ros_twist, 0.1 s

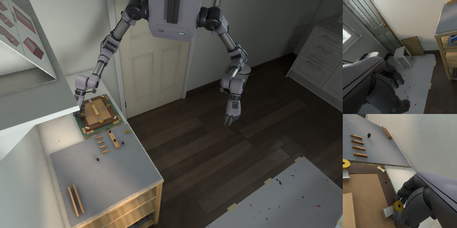R 413 -520 57, 3 -1 -100, 99 -16 3, 21, tips 11 28 124, 22 63 126, 5 65 126, -12 42 56, -28 40 51. L 402 402 202, 1 -1 -100, -100 1 -1, 34, tips 15 -23 124, 23 -71 125, 5 -71 125, -11 -40 66, -27 -38 60. Base. Camera 1288 117 1142, -68 -4 -73, -14 99 8

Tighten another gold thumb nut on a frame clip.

right_twist: {linear: {x: 0.000, y: 0.000, z: 0.000}, angular: {x: 0.00, y: 0.00, z: 0.00}}
right_gripper: {position: 0.033}
right_thumb: {thumb_x: 0.016, thumb_y: -0.005, thumb_z: 0.001}
right_index: {index_x: 0.006, index_y: 0.028, index_z: -0.005}
right_middle: {middle_x: 0.000, middle_y: 0.000, middle_z: 0.000}
right_ring: {ring_x: 0.000, ring_y: -0.009, ring_z: 0.030}
right_little: {little_x: 0.004, little_y: -0.010, little_z: 0.025}
left_twist: {linear: {x: 0.000, y: 0.000, z: 0.000}, angular: {x: 0.00, y: 0.00, z: 0.00}}
left_gripper: {position: 0.034}
left_thumb: {thumb_x: 0.000, thumb_y: 0.000, thumb_z: 0.000}
left_index: {index_x: 0.000, index_y: 0.000, index_z: 0.000}
left_middle: {middle_x: 0.000, middle_y: 0.000, middle_z: 0.000}
left_ring: {ring_x: 0.000, ring_y: 0.000, ring_z: 0.000}
left_little: {little_x: 0.000, little_y: 0.000, little_z: 0.000}
cmd_vel: {linear: {x: 0.000, y: 0.000}, angular: {z: 0.00}}
